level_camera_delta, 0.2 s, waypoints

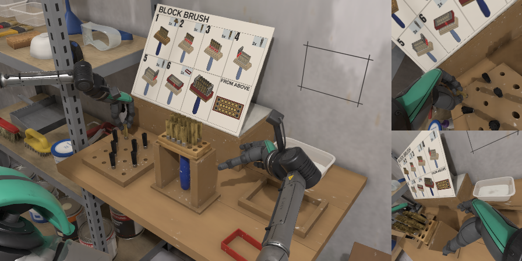R 86 545 756, -79 47 39, 52 17 84, 96, tips 15 -12 123, 21 106 124, 4 106 125, -12 107 122, -28 104 102. L -226 621 1036, 0 100 0, -63 0 -78, 5, tips 15 -35 124, 24 -56 126, 6 -55 125, -10 -41 63, -21 -39 56. Base. Camera 692, -1 53 85, 100 1 0

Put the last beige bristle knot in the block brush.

R500500500t500500500i500500500m500500500r500500500l500500500 L500497500500500500495t501488496i498508497m500506497r500500497l500499498 B500500500
